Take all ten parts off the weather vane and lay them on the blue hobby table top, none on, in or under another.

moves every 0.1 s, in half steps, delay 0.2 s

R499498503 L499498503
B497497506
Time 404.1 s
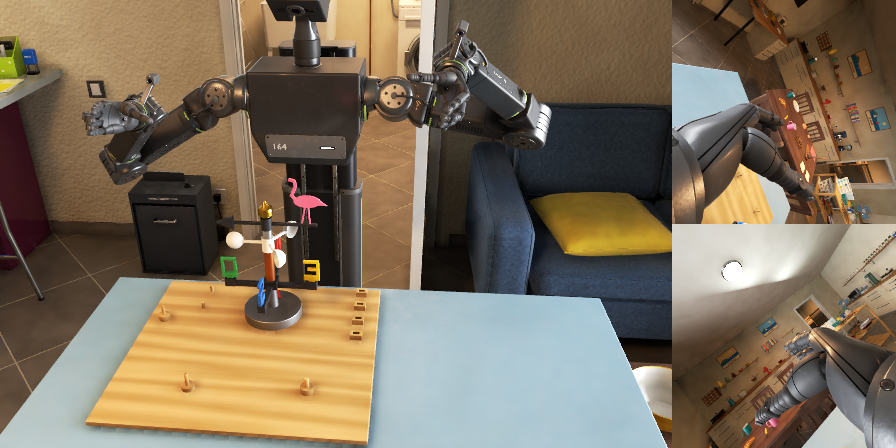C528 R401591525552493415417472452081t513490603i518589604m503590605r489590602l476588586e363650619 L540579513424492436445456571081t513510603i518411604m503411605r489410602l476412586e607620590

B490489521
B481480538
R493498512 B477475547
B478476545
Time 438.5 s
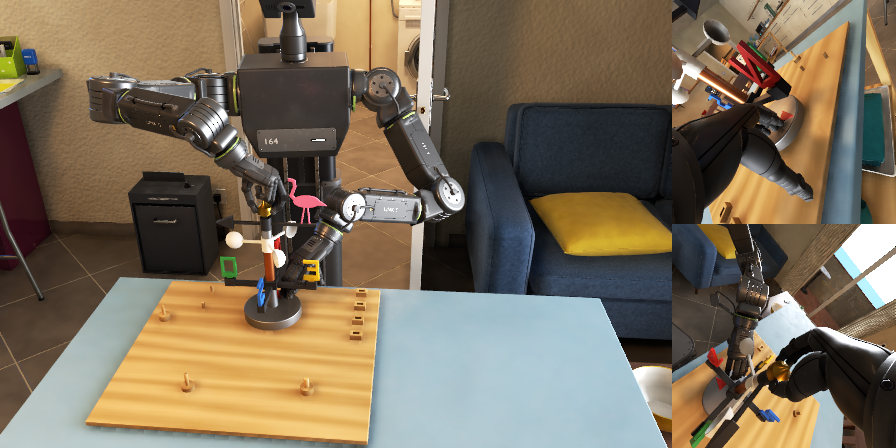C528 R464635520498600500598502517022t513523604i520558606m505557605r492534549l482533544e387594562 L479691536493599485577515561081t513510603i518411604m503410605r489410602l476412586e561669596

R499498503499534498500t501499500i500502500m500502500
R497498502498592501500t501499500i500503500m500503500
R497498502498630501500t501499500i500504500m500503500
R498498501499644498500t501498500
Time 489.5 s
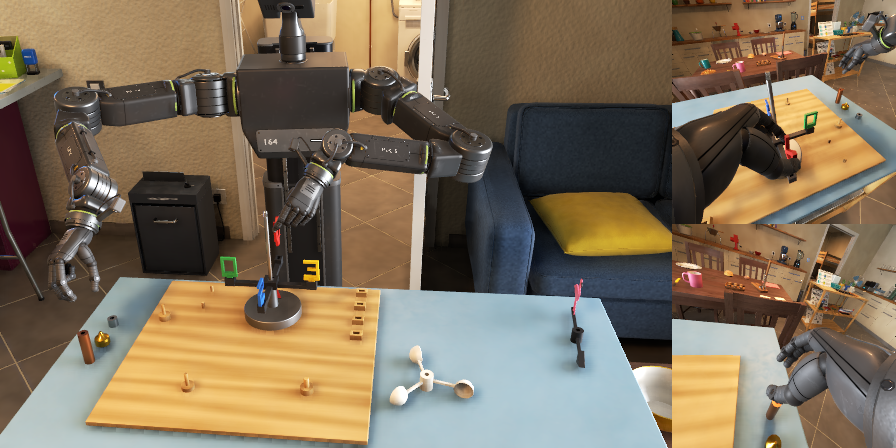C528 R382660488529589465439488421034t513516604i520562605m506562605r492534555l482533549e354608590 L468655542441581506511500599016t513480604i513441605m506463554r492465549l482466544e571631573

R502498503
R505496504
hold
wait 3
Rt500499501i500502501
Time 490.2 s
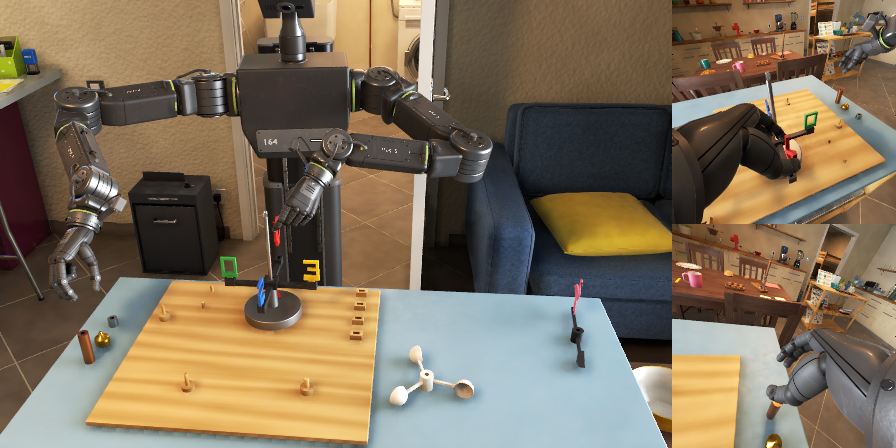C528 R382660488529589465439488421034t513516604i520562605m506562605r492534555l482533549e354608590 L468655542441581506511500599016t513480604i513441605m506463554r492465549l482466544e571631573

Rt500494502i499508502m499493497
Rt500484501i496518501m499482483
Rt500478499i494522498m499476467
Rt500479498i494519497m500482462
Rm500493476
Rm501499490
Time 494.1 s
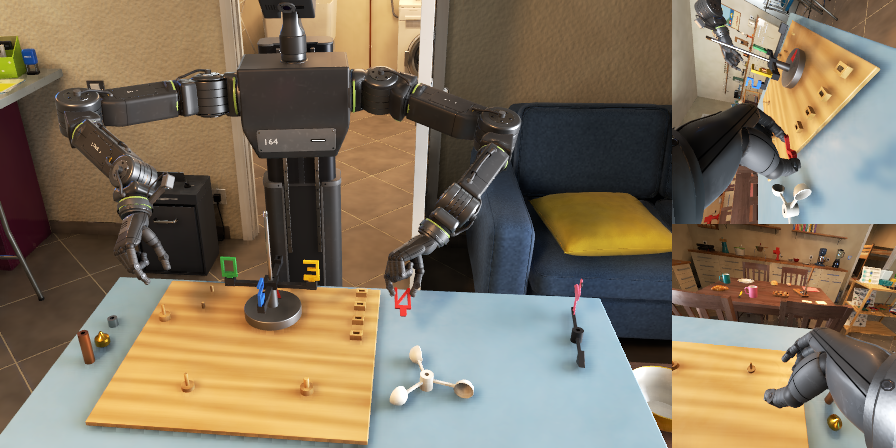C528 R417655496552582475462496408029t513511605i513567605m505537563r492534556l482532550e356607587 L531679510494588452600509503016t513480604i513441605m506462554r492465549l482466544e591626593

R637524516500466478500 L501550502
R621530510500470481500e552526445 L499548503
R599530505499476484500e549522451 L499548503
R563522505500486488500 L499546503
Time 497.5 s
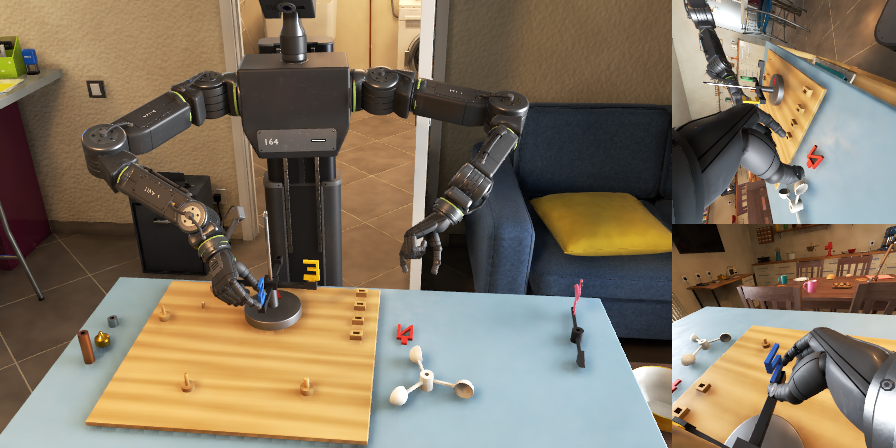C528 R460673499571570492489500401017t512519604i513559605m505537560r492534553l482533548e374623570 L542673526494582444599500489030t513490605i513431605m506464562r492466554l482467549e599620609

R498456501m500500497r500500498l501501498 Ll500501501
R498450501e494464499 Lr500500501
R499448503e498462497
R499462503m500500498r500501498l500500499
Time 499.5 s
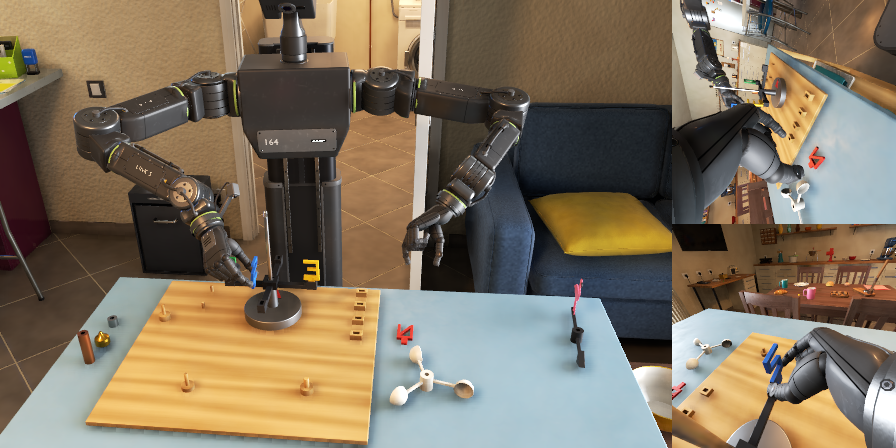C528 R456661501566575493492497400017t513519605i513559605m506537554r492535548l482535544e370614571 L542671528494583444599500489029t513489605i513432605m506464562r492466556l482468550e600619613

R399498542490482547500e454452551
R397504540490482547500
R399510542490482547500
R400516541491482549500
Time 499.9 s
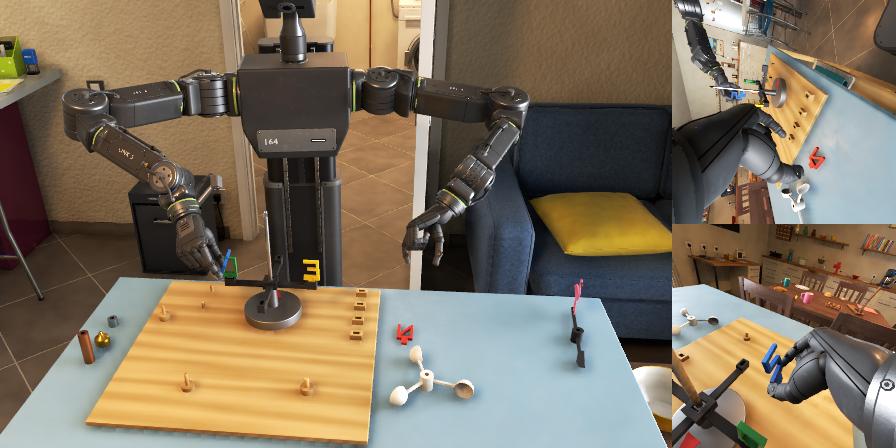C528 R440661507547588493502491400017t513519605i513559605m506537554r492535548l482535544e363606579 L542671528494583444599500489029t513489605i513432605m506464562r492466556l482468550e600618613

R401522543491482549500
R401526543491482549500
R400528541489482550500
R402528540489482550500
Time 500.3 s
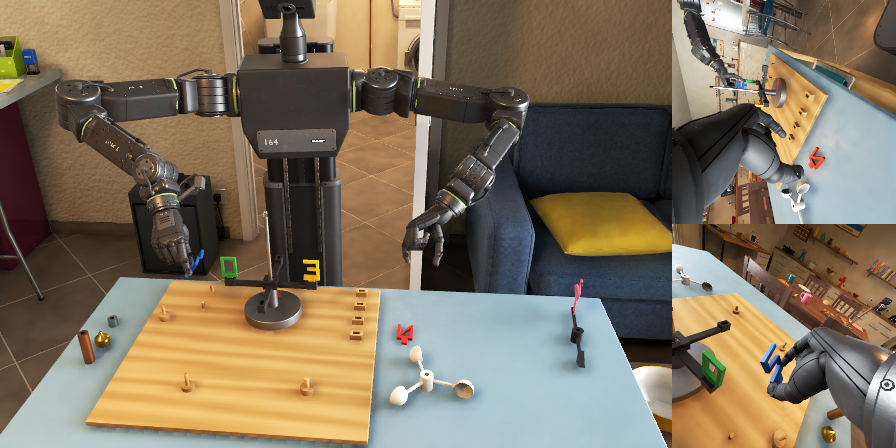C528 R423664514523597492514489402017t513519605i513559605m506537554r492535548l482535544e356603588 L542671528494583444599500489029t513489605i513432605m506464562r492466556l482468550e600619612

R403528542489482550500 L495496503
R403528542491482549500 L473490503496500501500
R403530542490484547500 L447482506491500501500
R403532542490484547500 L413472509487500502500
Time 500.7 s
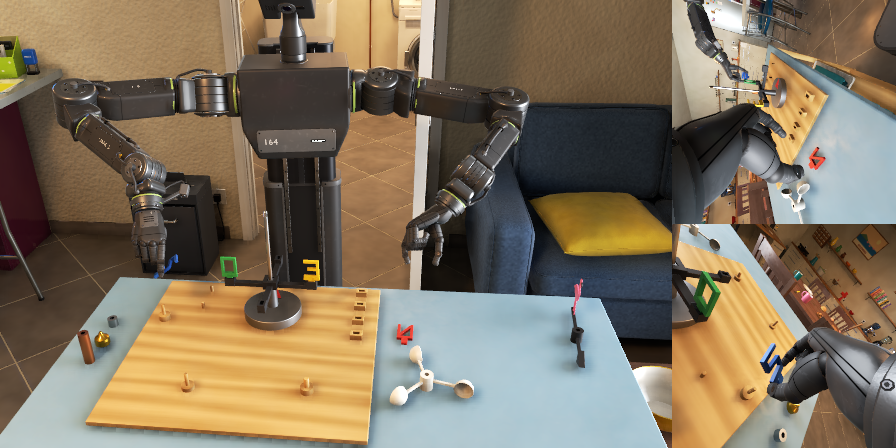C528 R407668520497599488527489404017t513519605i513559605m506537554r492535548l482535544e351605598 L542671528494583444599500489029t513489605i513432605m506464562r492466556l482468550e600619612

R405536541490484547500 L388464511482500502500
R416548536490482547500 L374460512479500501500
R430560531490484547500 L367458512478500503500
R453570523491484544500 L366462511476500504500e474514434
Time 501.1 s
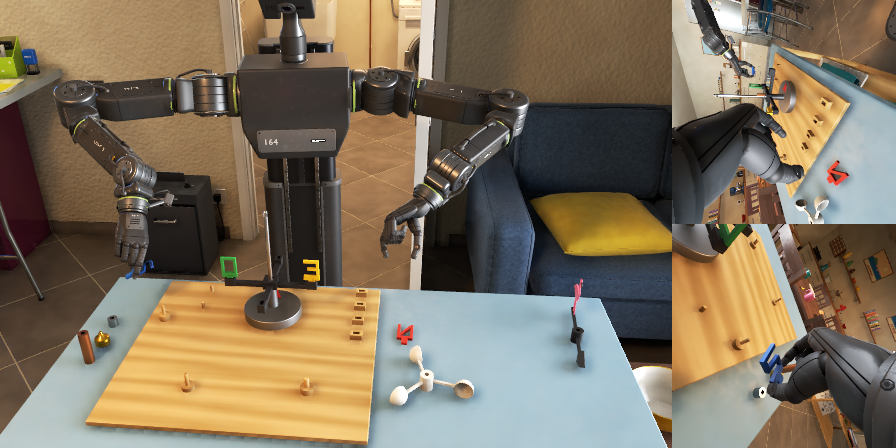C528 R391674527473594481538492408017t513519605i513559605m506537554r492535548l482535544e346609609 L528666529494579438599500489029t513489605i513432605m506464562r492466556l482468550e599619610

R474572515492488539500e507520481 L365468505476500504500e463528421
R491566508495490525500 L364478496476500504500
R499558506 L367488486477500505500
R502552503499498506500 L384498483481500503500
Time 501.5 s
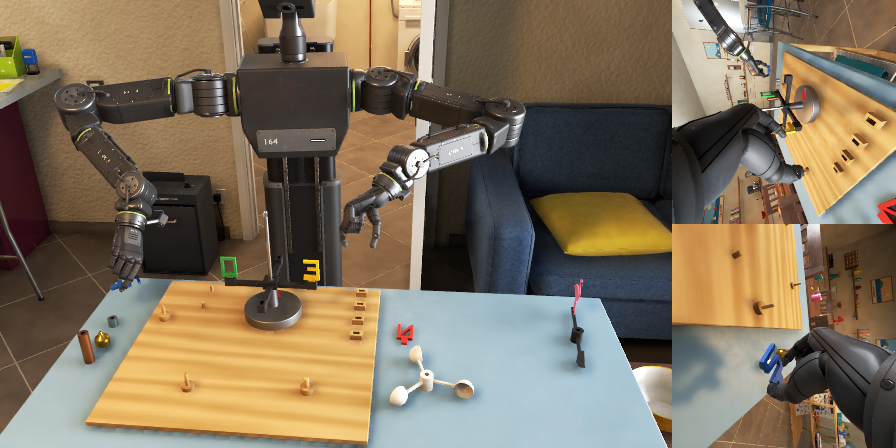C528 R383684530454585474547499412017t513519605i513559605m506537554r492535548l482535544e346612612 L507661530493570429599499489029t513489605i513432605m506464562r492466556l482468550e595622600

R501548502 L407504482483500504500
R501546502 L442504488
R502544503
R502530503
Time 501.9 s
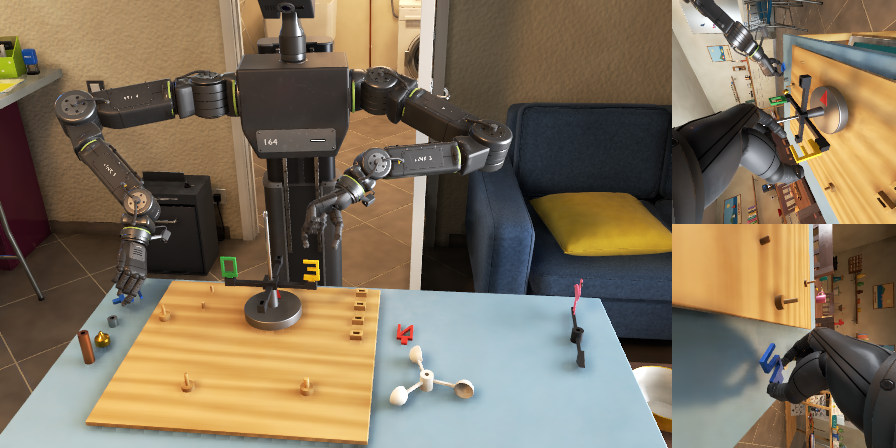C528 R382693530451583473548500412017t513519605i513559605m506537554r492535548l482535544e347615607 L488660528492563423599500489029t513489605i513432605m506464562r492466556l482468550e585631587

R502516503
hold
hold
hold
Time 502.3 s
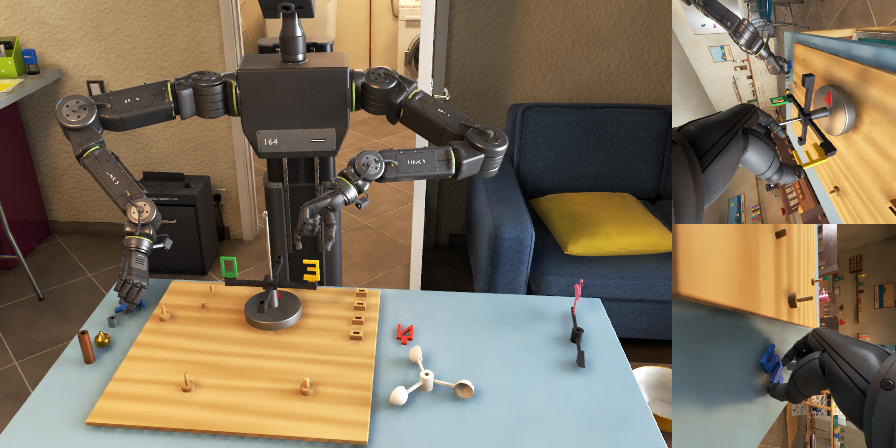C528 R382698530451583473548500412017t512519605i513559605m506537554r492535548l482535544e348617605 L486660527491562422599500489029t513489605i513432605m506464562r492466556l482468550e582633584

hold
hold
L501502502
L503502501
Rt503508499
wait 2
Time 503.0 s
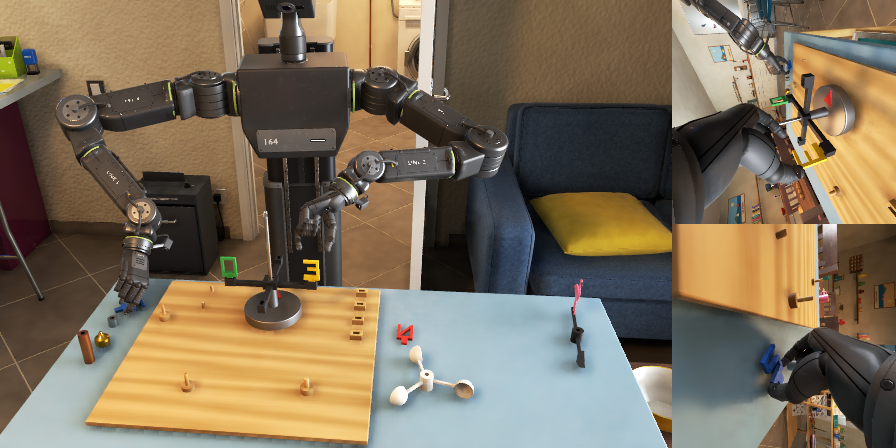C528 R383698530451583473548500412017t512519604i512559605m506537554r492535548l482535544e348617605 L486661527491562422599500489029t513489605i513432605m506464562r492466556l482468550e582633584

Rt502506499i501494499 L500518488
Rt501502500i500498500 L497538473
Rt500499500i500501500 L497550466
R501500502t500498500i500501500 L499550465t500497500i500503500
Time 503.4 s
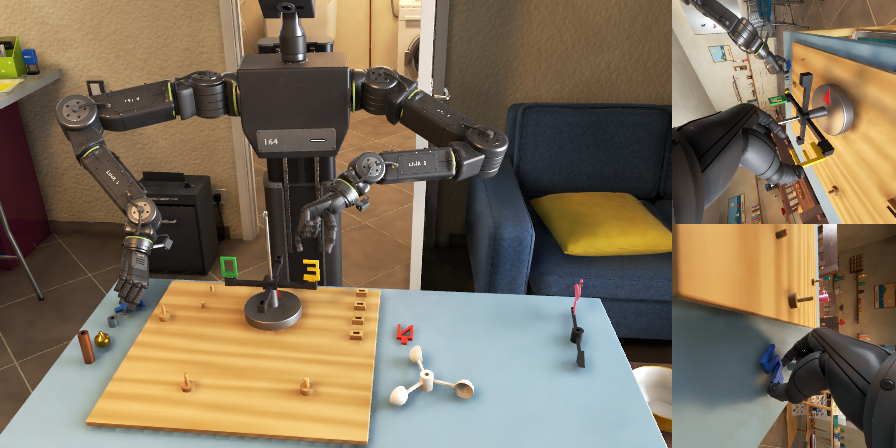C528 R383698530451583473548500412017t512519605i512559605m506537554r492535548l482535544e348617604 L486662526491562422599500489029t513489605i513432605m506464562r492466556l482468550e582633584

R501498502t500498500i500502500 L499546469t500495500i500505500
R502494503t500497500i500503500 L499540477
R507480507t500494500i500507500m500500501r500500501l500500501 L500528486t500496500i500505500
R515460509t501492500i501508500m500499505 L500514493t500496500i500505500
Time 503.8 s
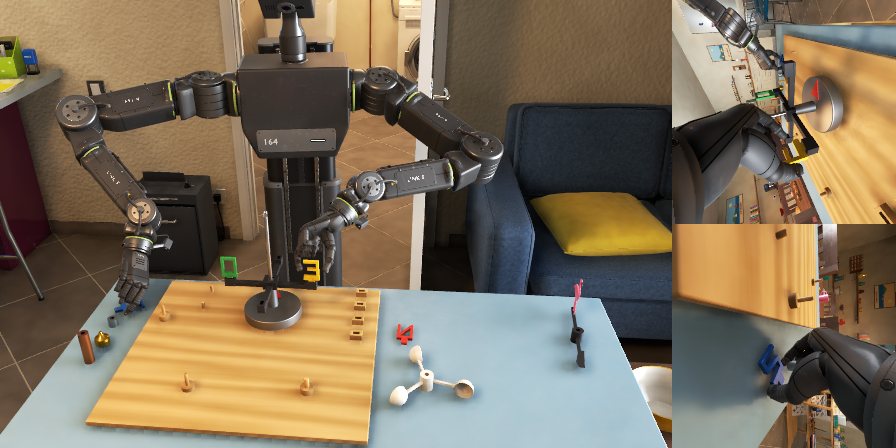C528 R383698530451583473548500412020t511517605i512561605m506537554r492535548l482535544e348617604 L486670520491562422599500489024t513486605i513436605m506464562r492466556l482468550e579637583

R518442502t501495500i500505500m500500505r500499505l500498505 Lt500496500
R520430490m500500505 Lt500496500i500499500
R515424464m500500504l500500503 Lt500496500i500499500
R508420440l500500501 Lt500497499i500504499
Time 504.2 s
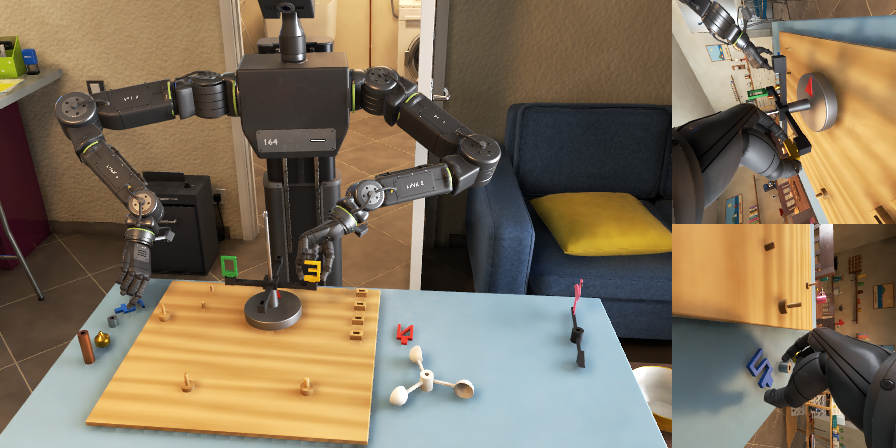C528 R385692531451583473548500412030t512510605i512568605m506537558r492535551l482533547e347616606 L486673519491562422599500489018t513482605i513440605m506464562r492466556l482468550e578638583

R506418422m500500502r500500502l500500501 L501500502t501493498i501509498m500500498r500500497l500500498
R502420415 L501498502m500500497l501500498
R503428424 L501488502i501507499
R502442441l501500501 L501476504t500493499m500500497r500500498l501499498
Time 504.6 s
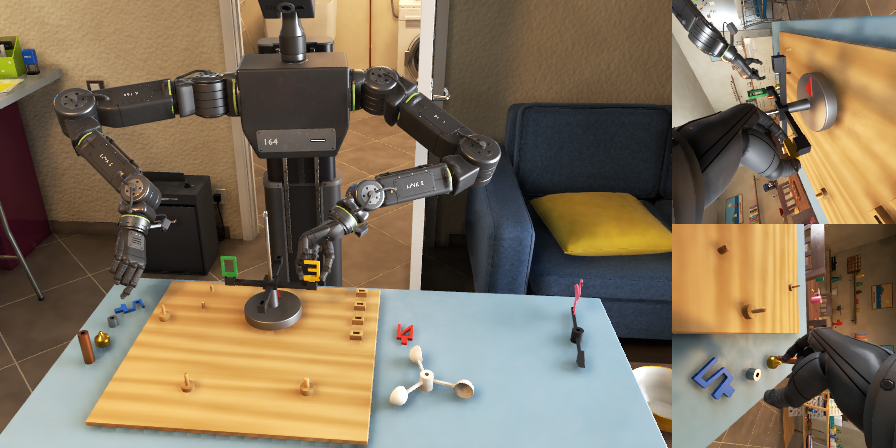C528 R386680521451583473548500412030t512510605i512568605m506536562r492534554l482533549e348613604 L486673519491562422599500489016t513481604i513440605m506464561r492466554l482468549e578638583

R502460463r500499501 L501462504m500500497r500500498
L502454503r500500498l500500498
L501450502
L501450502t500494499m500500498r500500498l500500498
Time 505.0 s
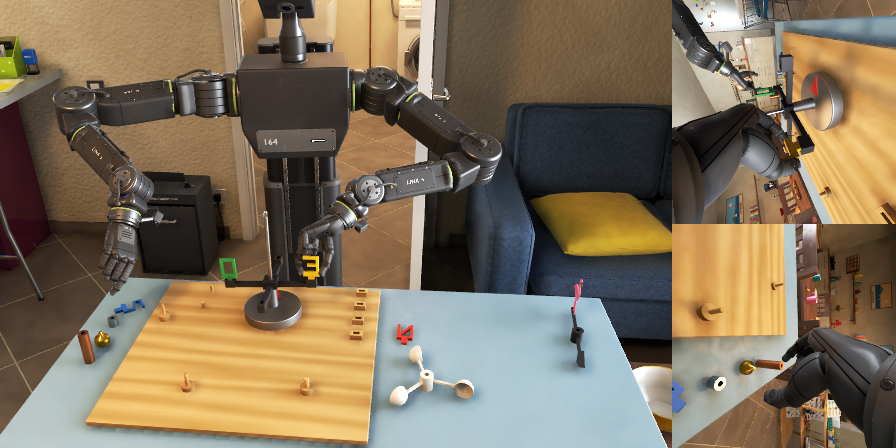C528 R385671512451583473548500412030t512510605i512568605m506537562r492534555l482533550e350610599 L486669519491562422599500489016t513480604i513440605m506464557r492466552l483467547e578637582

L501464502
L501478502
hold
Lm500499499r500499499l500499499
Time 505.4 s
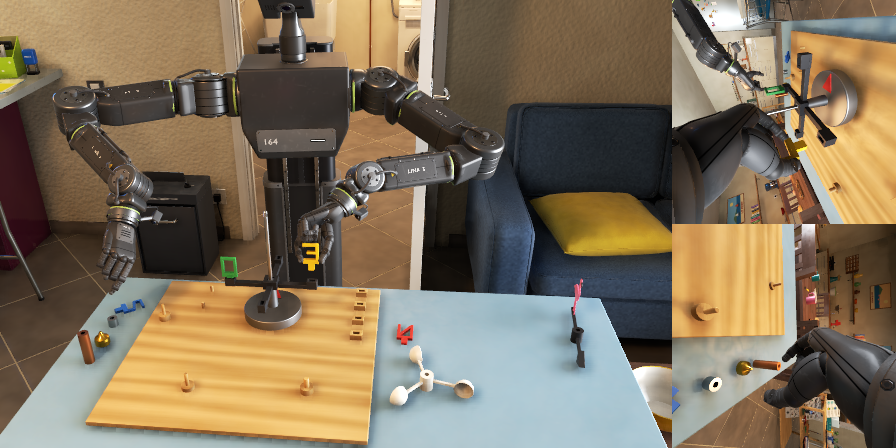C528 R385670511451583473548500412030t512510605i512568605m506537562r492533556l483533550e350610598 L486662519491562422599500489016t513480604i513440605m506464555r492466550l482467545e579633581

hold
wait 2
Rt500501500i500499500 L520494506512494504500
L540490507525488510500
L557486511538482514500
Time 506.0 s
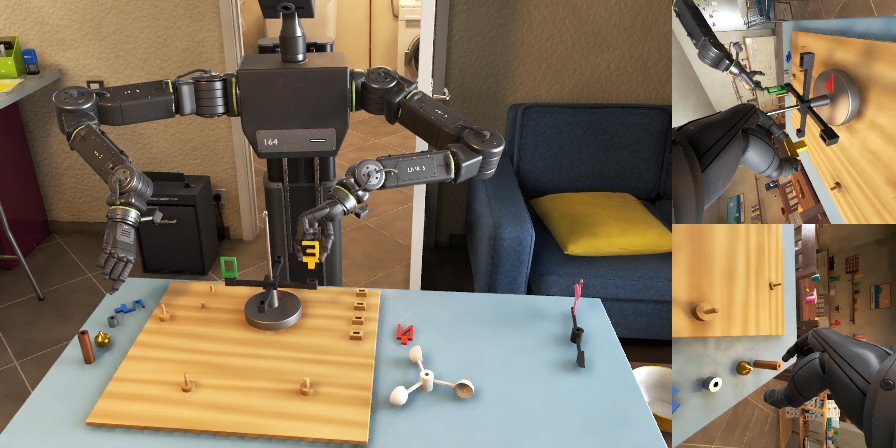C528 R385670511451583473548500412030t512510605i512568605m506537562r492533556l483533550e350610598 L486662519491562422599500489016t513480604i513440605m506463554r492465549l482466544e579633581

L564488511541480516500
L567490511544480517500
L567494511544478517500
L567498511544478517500
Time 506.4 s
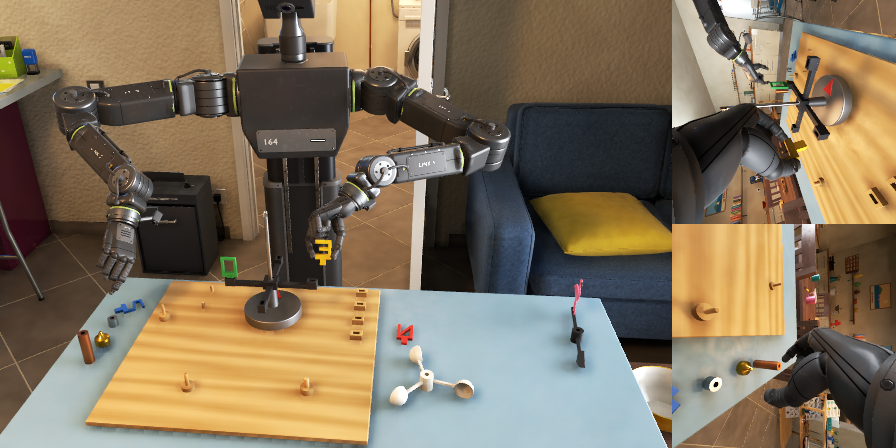C528 R385670511451583473548500412029t512511605i512567605m506537562r492533556l483533550e350610598 L493661520493573432600507498016t513480604i513440605m506463554r492465549l482466544e583628584

L567502511544478517500
L567508511544480517500e524478530
L566512510544480517500e519484526
L563516509544478517500
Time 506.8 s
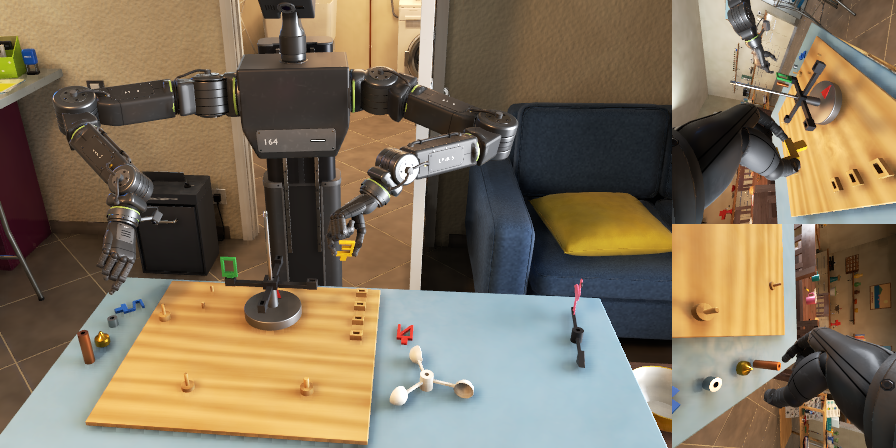C528 R385670511451583473548500412029t512511605i512567605m506537562r492533556l483533550e350610598 L504661522493587452598514512016t513480604i513440605m506463554r492465549l482466544e588624589

R505498504500498500500 L563520509544478517500
R521492515500490500500 L563524509544478517500
R543484529498478501500 L563528509544480517500
R564476544498466501500 L560530508544480517500
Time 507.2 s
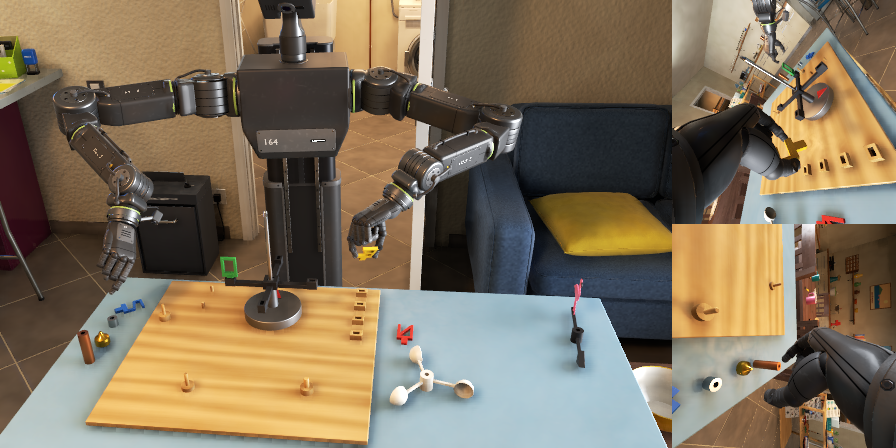C528 R386670511451583473548500413029t512511605i512567605m506537562r492533556l483533550e350610598 L514664523490596474594518528016t513480604i513440605m506463554r492465549l482466544e592622593

R577470552498460501500 L560532508543480515500
R585468557498456501500 L558534508543478515500
R588468558500454500500 L558538508545478514500
R589468559500452500500 L552542507546478516500
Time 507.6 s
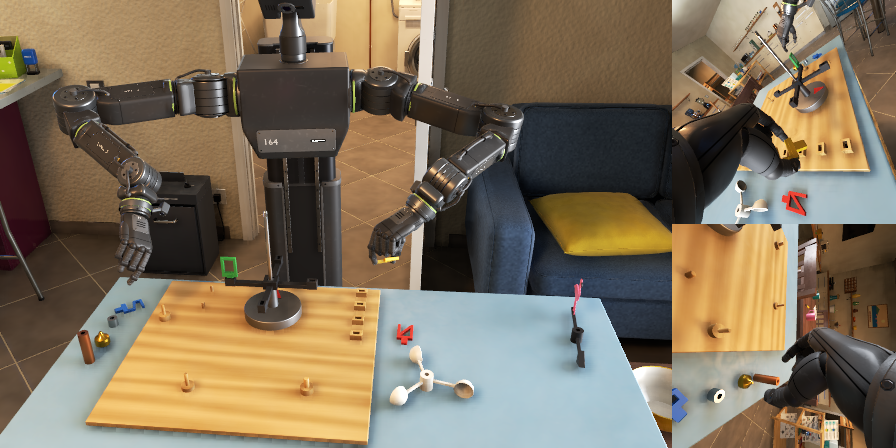C528 R394667516455582465561500421029t512511605i512567605m506537562r492533556l483533550e349610601 L524669525483598496589517542016t513480604i513440605m506463554r492465549l482466544e593624596

R589468559500452500500 L545548507544478517500
R589468559498454501500e504488495 L534550504544478517500
R591468555497454499500e507486486 L525554503543480515500
R595470548500454500500e511482474 L517554501540480514500
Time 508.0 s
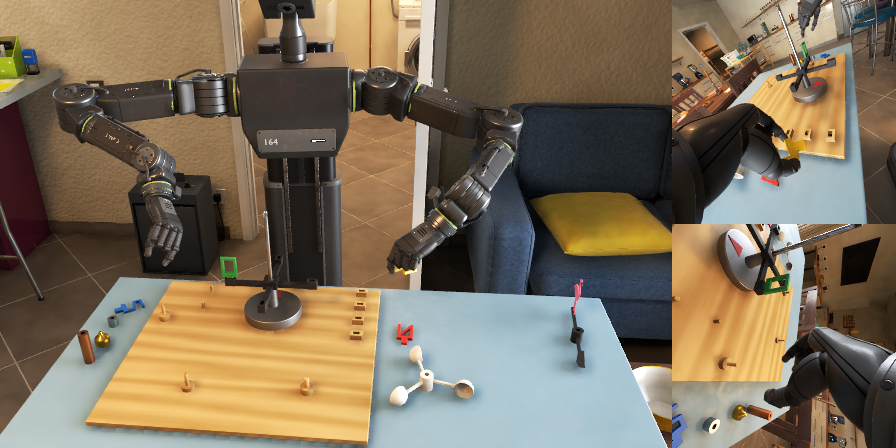C528 R409662524465582455579500439029t512511605i512567605m506537562r492533556l483533550e348609603 L532675526474595518582511557016t513480604i513440605m506463554r492465549l482466544e593626597

R599476536500452500500e519478456 L512556500536482512500t501493499r499499499e480526477
R602484514500452500500 L504552499524488508500
R600490497498454501500 L503548501
R591498482497458499500 L499550503
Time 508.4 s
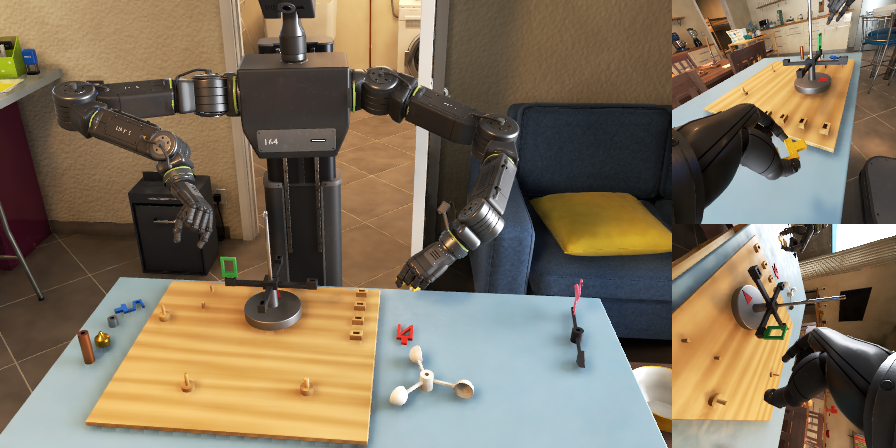C528 R425658531477581446592500461029t512511605i512567605m506537562r492533556l483533550e350607600 L535684527464586536574503567016t513480604i513440605m506463554r492465549l482466544e590630594

R575502475499464498500 L499548503
R549502480499476498500 L498546501
L498544501
L499530503
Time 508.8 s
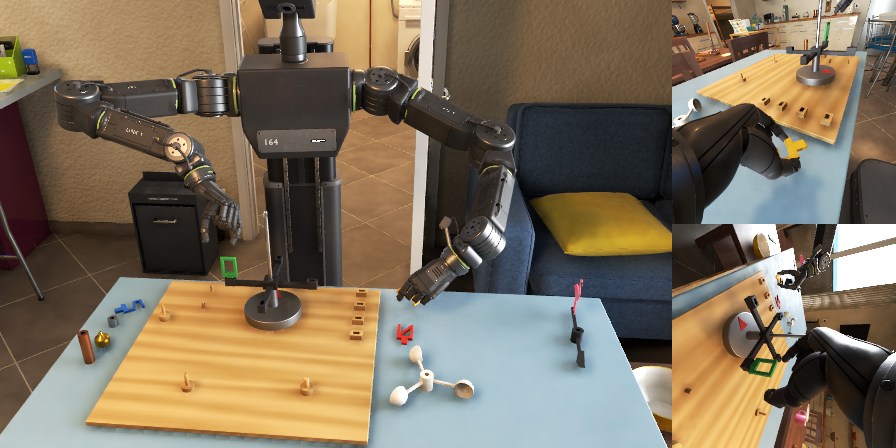C528 R440657529490581442599501483029t512511605i512567605m506537562r492533556l483533550e356603588 L535692527461583540572500569016t513480604i513440605m506463554r491464548l482466544e588634592

hold
L499506503
hold
hold
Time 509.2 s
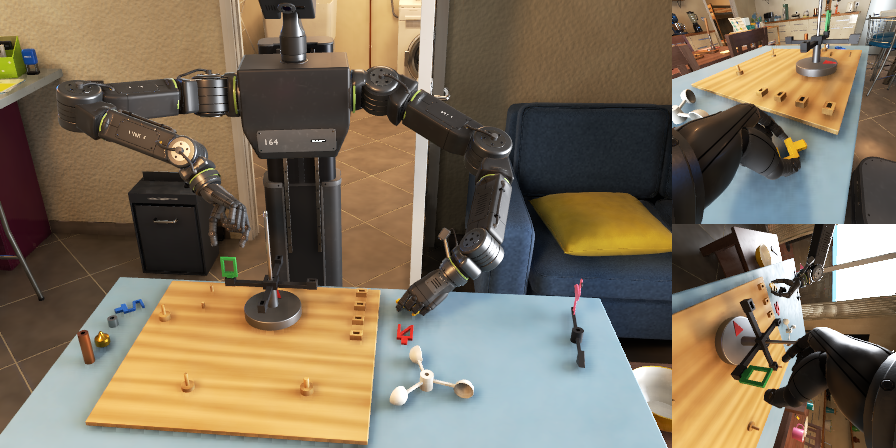C528 R443657527493581441599500489029t512511605i512567605m506537562r492533556l483533550e358603586 L535698527461583540572500569016t513480604i513440605m506463554r491464548l482466544e586636591

hold
R501514494500498500500 L499500503t500497499i500504499
R502526489 Lt499500500i500500501
R502536484 Lt500501500i500499500
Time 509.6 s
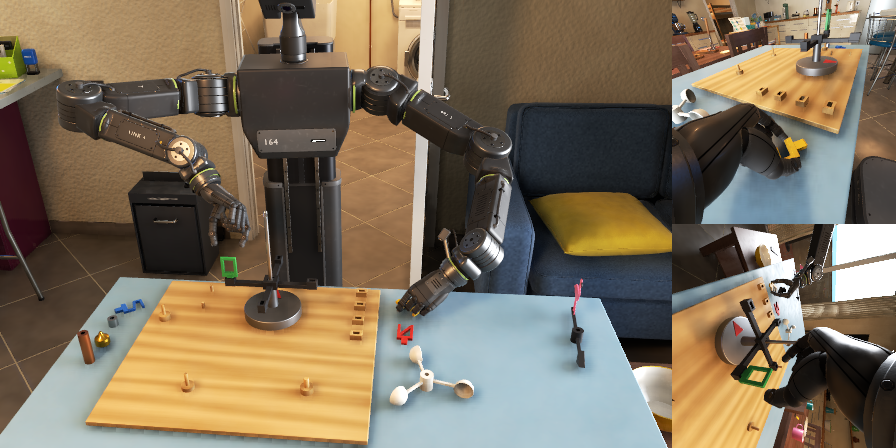C528 R443657527493581441599500489029t512511605i512567605m506537562r492533556l483533550e358603586 L535698527462583540572500569016t514480604i513440605m506463554r491464548l482466544e586637591

R500534486t500503500i500497500 L498498501t499502500i500498500
R498534487t500505500i500495500 Lt500502500i500497500
R497530488 L500494500t500503500i500497500
R499522491t500505500i500495500 L507474496t499509500i500493500m500501503r500500501l500500501
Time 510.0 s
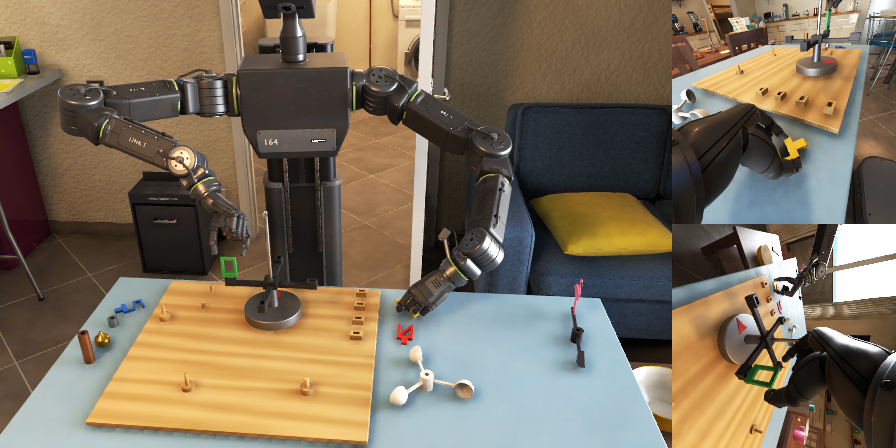C528 R443662525494581441599500490028t512511605i512567605m506537562r492533556l483533550e359605584 L535698527461583540572500569018t514481604i513439605m506463554r491464548l482466544e586637591

Rt500504500i500495500 L513452494m500500505r500500503
Rt500504500i500495500 L508432512i500496500m500501506r500500504l500501505
Rt500505500i500495500 L493424538t500502500m500500505r500502505e535456535
Rt500501500i500499500 L476422573
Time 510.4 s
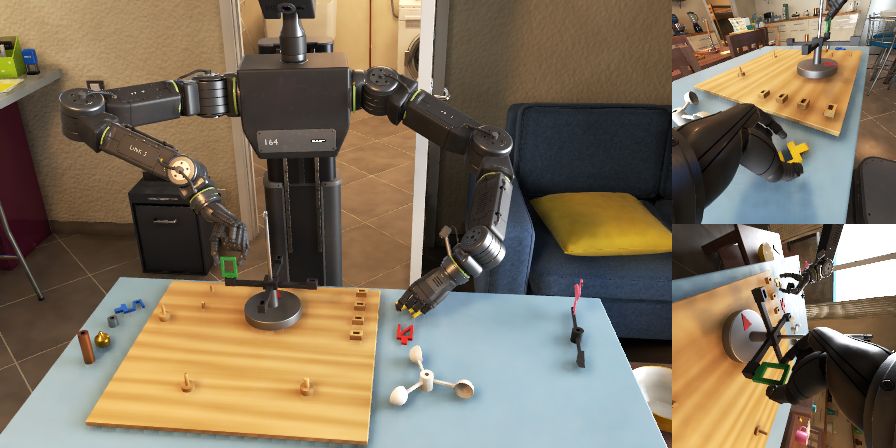C528 R443666523494581441599500490020t513517605i512561605m506537562r492533556l483533550e360607582 L536695526462583540572500569028t513488604i513433605m506464557r491464549l482466545e586635591

Rt500505499i501495499r500501499l500500499 L462424599r500501503l501500502
Rt501508498i502492498m500500497r500500497l500500498 L453426614m500500501
R499496503 L450428618501500502500
R499488503t501509498i501491498l500500498 L455436608
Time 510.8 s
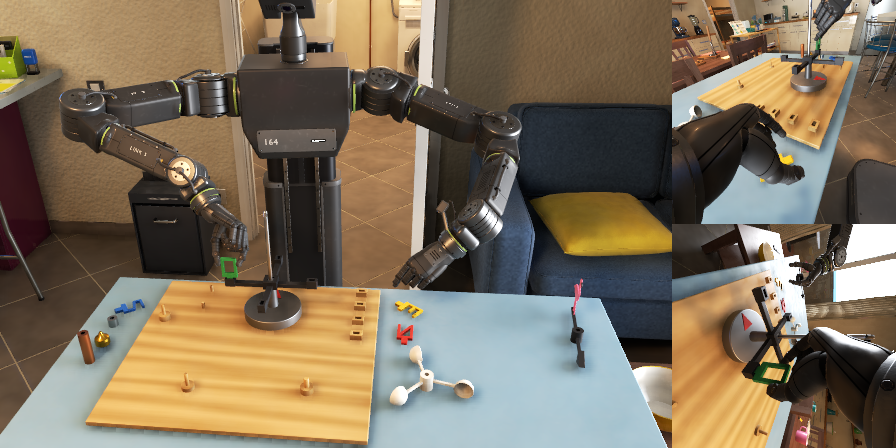C528 R443666523494581441599500490018t512518605i512560605m506537562r492534555l483533550e360607582 L534683534462584540572500569030t513490604i513431605m506464561r491466554l482467549e593628599

R499476503m500500497r500500498l500500498 L462448589
R498464501r500500498 L474466560
R498456501m500500497r500500498l500500498e501466504 L486482533
R500450500m500500497r500500498e501464504
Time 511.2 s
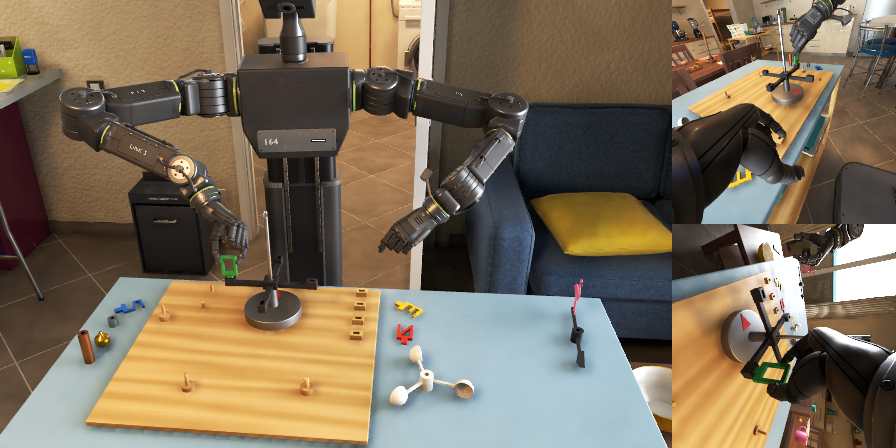C528 R443665523494581441599500490017t513519604i513559605m506537559r492533553l482533547e360606582 L527673552462584539572500569030t513490604i513431605m506464562r491466555l482467550e599621611

R501450502
R501462502m500501498r499501498l500501498
R499478503
hold
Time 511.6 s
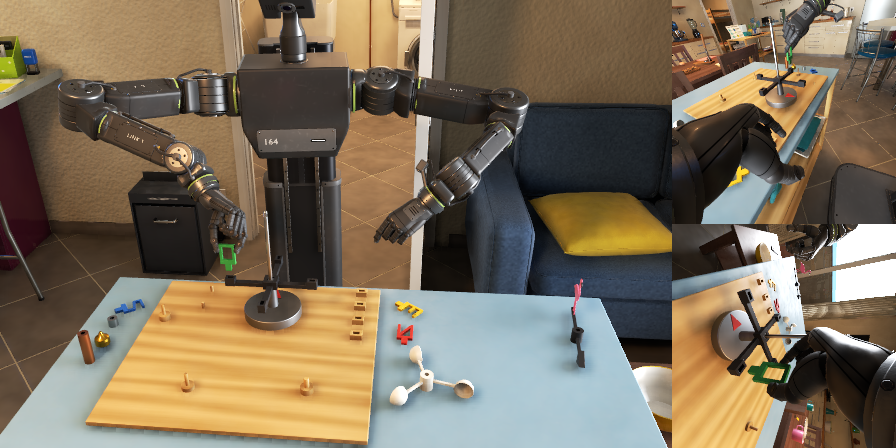C528 R443658523494581441599500490017t513519604i513559605m506537555r492533550l482533546e360601583 L526671555461583540572500569030t513490604i513431605m506464562r491466555l482467550e600620614

hold
Rr500501499l500501500
R499498503
hold
hold
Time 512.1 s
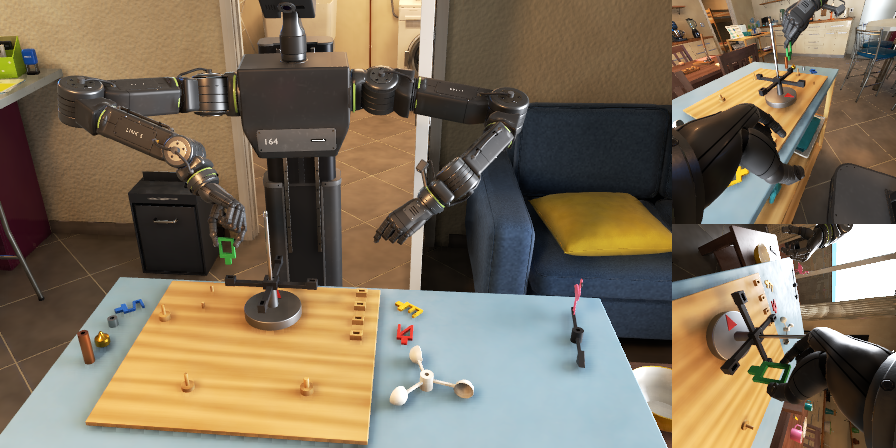C528 R443655523494581441599500490017t513519604i513559605m506538554r491535548l482535544e359600584 L526671555461583540572500569030t513490604i513431605m506464562r491466555l482467550e600620614

R499498503 L497498502
hold
hold
L499498503
L499498503
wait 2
R473494510510506493500 Lt500498500i500501500
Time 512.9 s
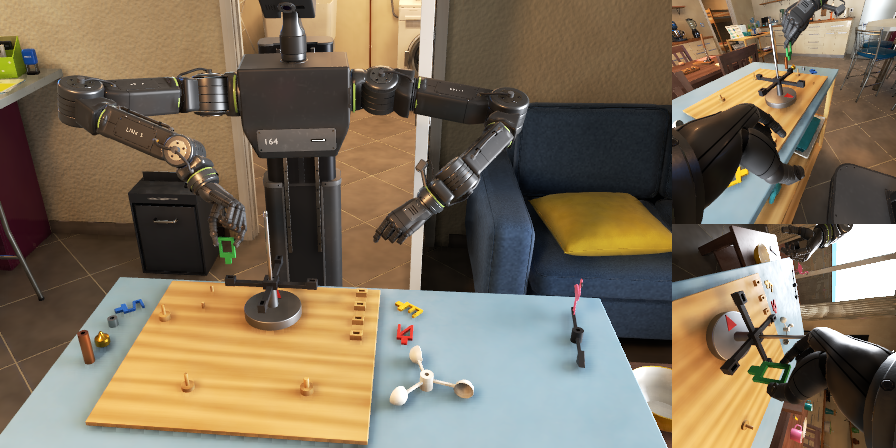C528 R443655523494581441599500490017t513519604i513559605m506538554r491535548l482535544e359600584 L526670556461583540572500569030t513490604i513431605m506464562r491466555l482467550e600620614

R447490518520514490500 Lt500494500i500506500m500500499r500500499l500500499
R424488526530522483500 Lt500498500i500502500m499500500r500500501l500501500
R413490528533524481500 Lt500497500i500503500
R410496530536526479500 Lt500501500i500499500m500500501l500500501
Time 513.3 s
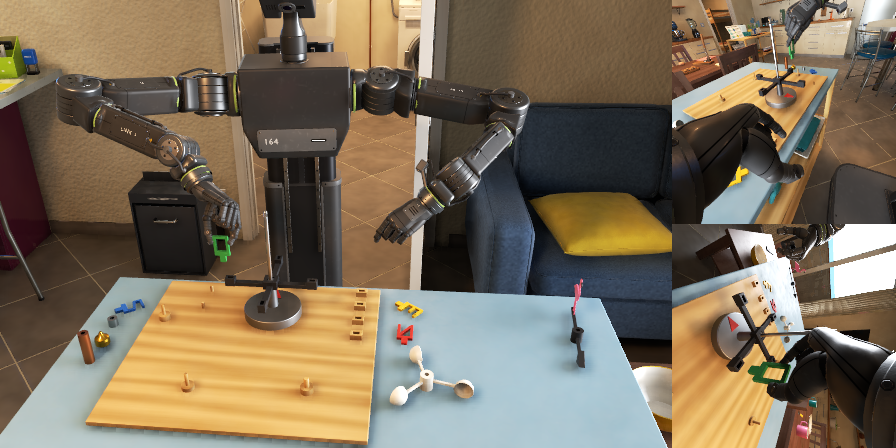C528 R439654525494584446599497485017t513519604i513559605m506538554r491535548l482535544e357600587 L526670555461583540572500569026t513487604i513434605m506464562r491466555l482467550e600620614

R407504529538526478500
R407512529538528478500
R407518529538528478500
R409524528538528478500
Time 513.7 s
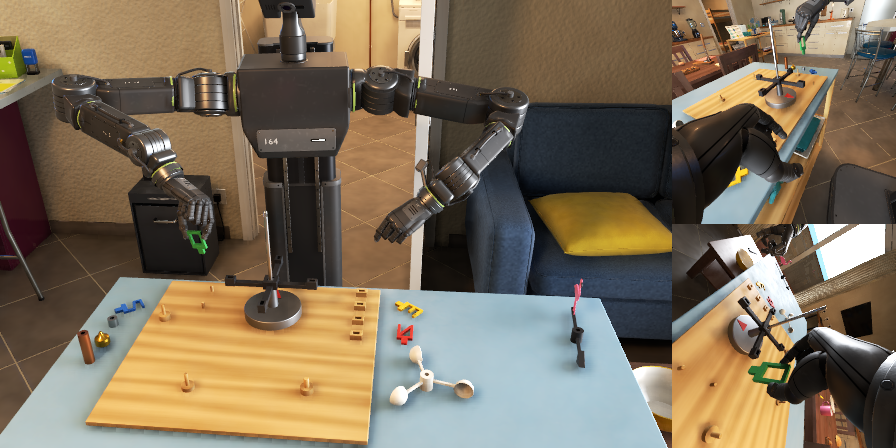C528 R425654530499593464595490470017t513519604i513559605m506538554r491535548l482535544e350603600 L526670556461583540572500569026t513487605i513434605m505464562r491466556l482467550e600620614

R410532530538526478500 Lt500499500
R411536529537526480500
R413540528537526480500 L496498498500498500500
R415542527536528479500 L481494481500492500500
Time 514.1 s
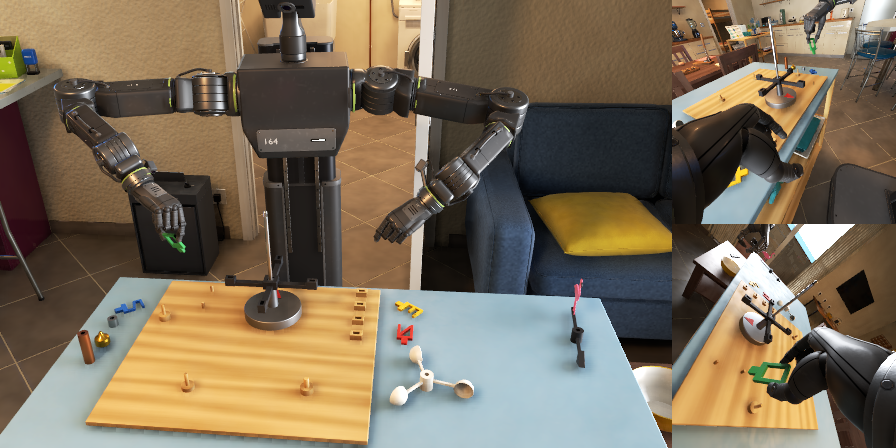C528 R410659535508598483587485454017t513519604i513559605m506538554r491535548l482535544e346608612 L526670556461583540572500569026t513487605i513434605m505464562r491466556l482467550e600620614

R415542527538528478500 L459490460500484500500
R413544528538528478500 L436484434499474498500
R412544526537526480500 L418480418499468498500e471514419
R414548525537526480500 L408476407499464498500e463510407
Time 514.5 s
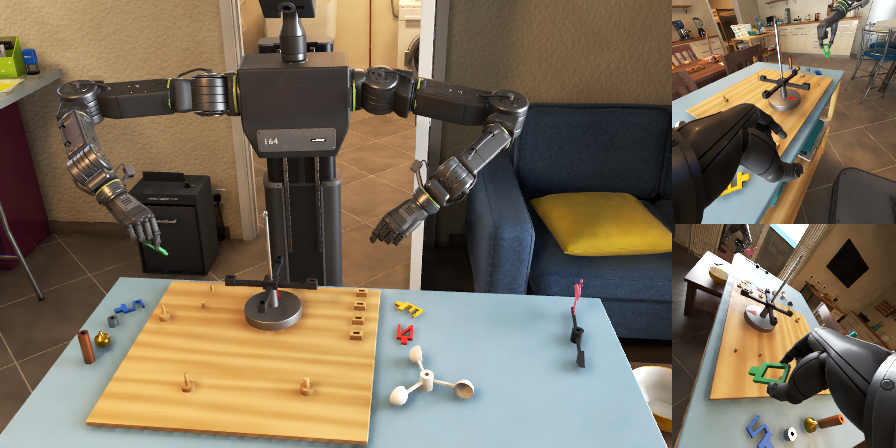C528 R397665541519598502577486438017t513519604i513559605m506538554r491535548l482535544e344612620 L522670552459583538569500573025t513487605i513434605m505464562r491466556l482467550e599621611

R420552523536526479500 L403474403497462499500
R432560520536528479500 L401474402497460499500
R447568518535528480500 L397476405497460499500
R464570511534524483500 L392480411497460499500
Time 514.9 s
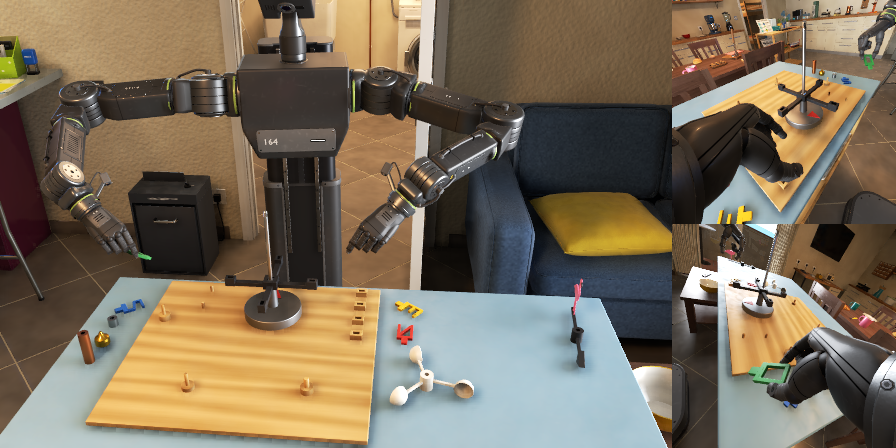C528 R384673545533593518566491425017t513519604i513559605m506538554r491535548l482535544e344613623 L507667537454584530554499584025t513487605i513434605m505464562r491466556l482467550e594623598

R480570506529520486500 L383486423496460498500
R491562504520514490500 L374494441494458499500
R497556502 L370502461494460499500
R499550503 L380506480496464501500
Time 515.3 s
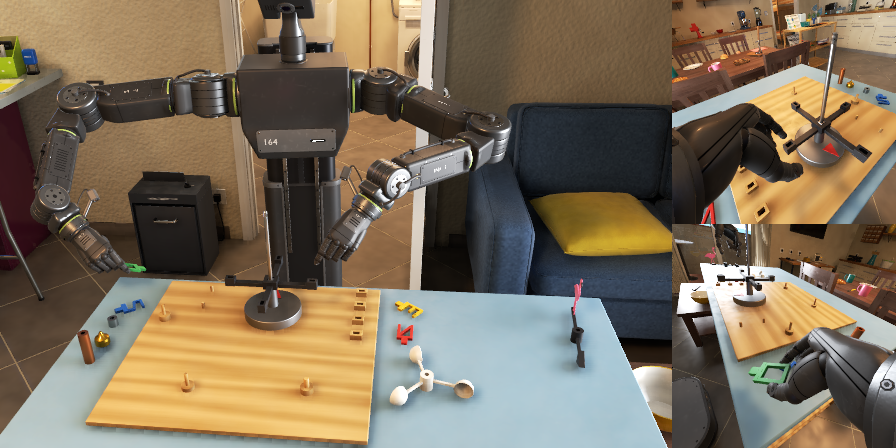C528 R379684547545584529555499416017t513519604i513559605m506538554r491535548l482535544e345614619 L489664523450584520535498594025t513487605i513434605m505464562r491466556l482467550e583624582

R502548503 L400508493496470501500
R502546503e506516477 L436506501e442520466
R502542503e507522478 L468504502498488501500
R502530503
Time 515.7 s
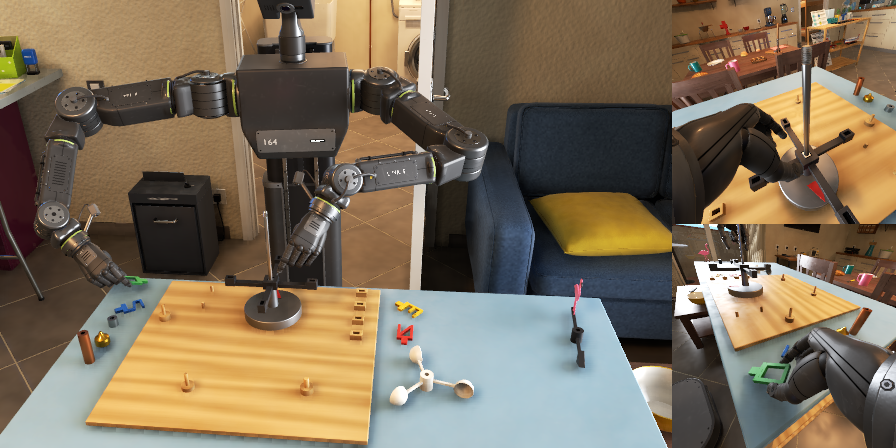C528 R378693547548583530553500415017t513519604i513559605m506538554r491535548l482535544e346615614 L470665519448585509517500599025t513487605i513434605m505464563r491466556l482467550e568629570

hold
hold
hold
L501498502
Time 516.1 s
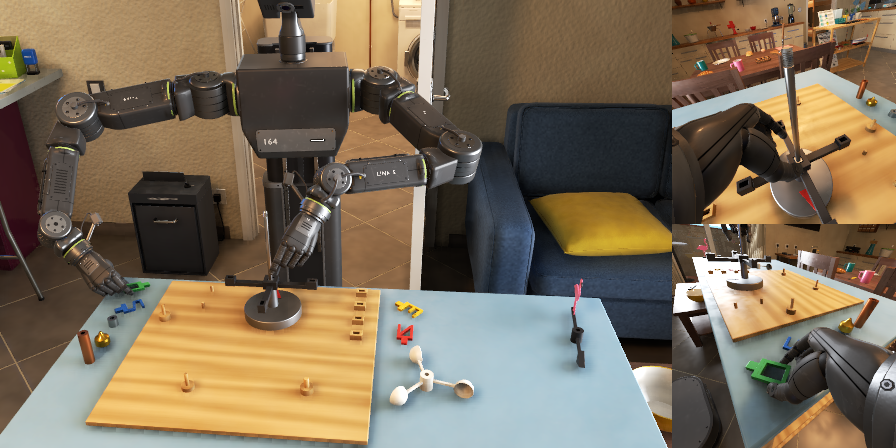C528 R378698547548583530553500415017t513519604i513559605m506538554r491535548l482535544e346617611 L468666519448585507514500599025t513487605i513434605m505464563r491466556l482467550e565630568

hold
hold
hold
L504498502
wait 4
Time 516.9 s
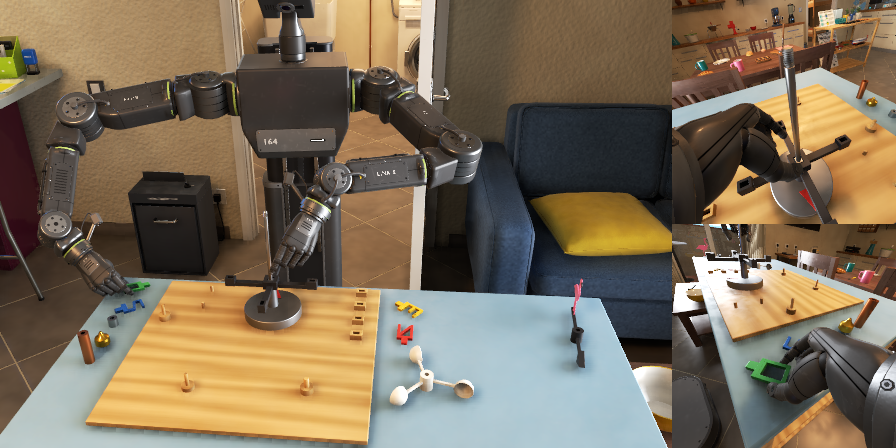C528 R378698547547583530553500415017t513519604i513559605m506538554r491535548l482535544e346617611 L468666519447585507514500599025t513487605i513434605m505464563r491466556l482467550e565630568

Rt500504499i501496499 L498516504
R501498502t499500500i500499500 L493530504
Rt500499500i500501500 L489540505
Rt500498500i500502500 L489538505t500497500i500503500
Rt500498500i500502500 L491538504t500492500i500508500
